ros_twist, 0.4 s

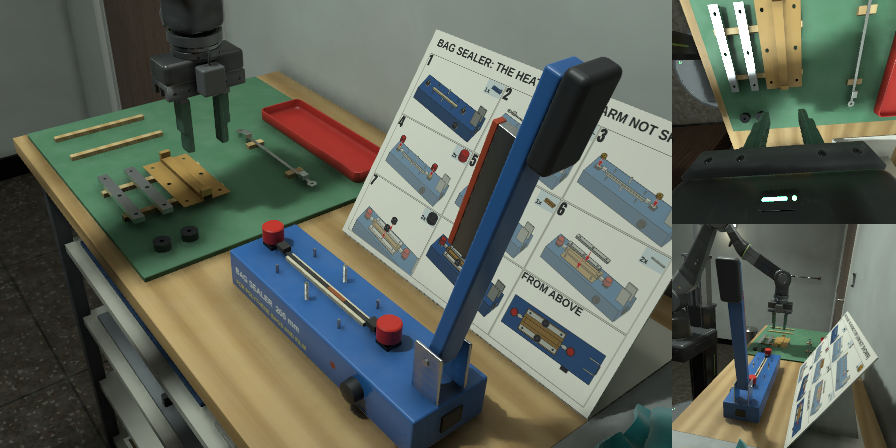R -21 518 128, -1 0 -100, -7 100 0, 40. Base. Camera 816 198 571, -70 45 -55, 53 85 1

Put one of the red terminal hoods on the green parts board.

twist: {linear: {x: 0.229, y: 0.008, z: 0.002}, angular: {x: 0.00, y: 0.00, z: 0.00}}
gripper: {position: 0.040}
cmd_vel: {linear: {x: 0.000, y: 0.000}, angular: {z: 0.000}}
